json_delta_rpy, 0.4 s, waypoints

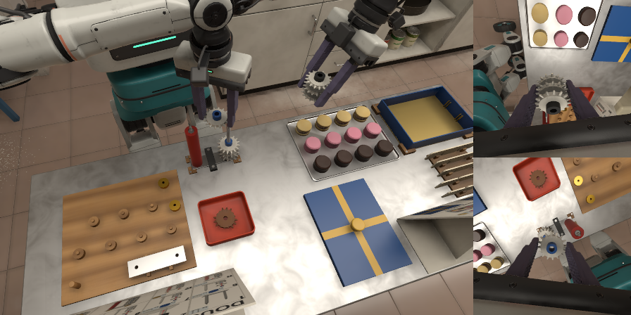R 361 68 1078, 0 1 -100, -65 -76 -1, 56. L 381 298 1083, 4 -42 -91, 100 8 0, 56. Base. Camera 741 -61 1573, -46 22 -86, 40 92 2

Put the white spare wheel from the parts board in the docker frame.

{"right": {"position": {"x": -5.7, "y": 22.5, "z": -3.8}, "rotation": {"roll": -0.9, "pitch": -0.1, "yaw": 0.0}, "grip": 0.36}, "left": {"position": {"x": 0.0, "y": 0.1, "z": 0.2}, "grip": 0.37}, "base": {"forward": -0.1, "left": 0.0, "turn_left": 0.0}}
